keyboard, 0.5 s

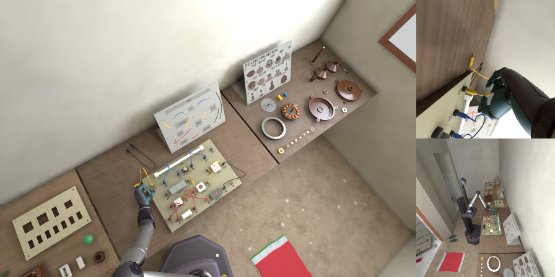R -207 1240 248, 38 45 81, -91 -1 42, 11, tips 17 29 107, 18 65 108, 7 44 73, -10 40 65, -22 39 56. Base. Camera 1323, 8 91 40, 100 -9 0

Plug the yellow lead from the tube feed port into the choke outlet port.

> a6 r19 s10 x1 little 0 0 1
